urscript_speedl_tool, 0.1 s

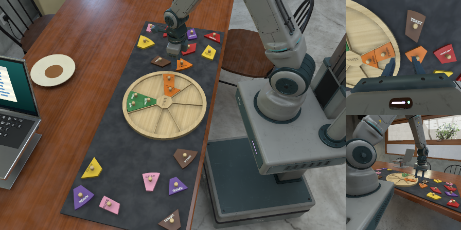R 5 856 859, 0 100 0, 27 0 96, 46. Base. Camera 1661, -1 82 57, 100 1 0

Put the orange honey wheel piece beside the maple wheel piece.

speedl(in_tool([-0.003, 0.097, 0.000, 0.02, 0.02, 1.60]), a=5)
rq_move(148)
set_base([0.000, 0.000, 0.00])
